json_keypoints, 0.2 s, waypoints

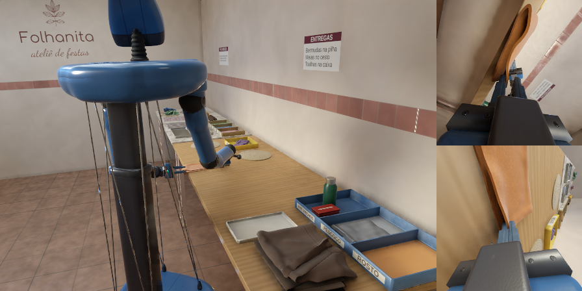R 687 -115 23, 59 48 -65, 50 41 76, 3. L 527 90 24, 63 -77 -6, 30 17 94, 18. Base. Camera -1156 -808 720, 90 35 -28, 35 -94 -4
{"right": {"points": [616.4, -172.4, 100.8, 681.6, -119.5, 14.3, 693.0, -110.1, 31.7]}, "left": {"points": [451.7, 182.7, 30.9, 533.2, 93.3, 41.8, 521.6, 86.5, 5.8]}, "base": [0.0, 0.0, 0.000]}

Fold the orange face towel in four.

{"right": {"points": [616.8, -171.4, 102.0, 682.0, -119.1, 15.2, 692.5, -110.5, 30.7]}, "left": {"points": [444.7, 191.2, 30.2, 526.3, 101.8, 41.3, 514.7, 95.1, 5.3]}, "base": [0.2, 0.5, 0.000]}
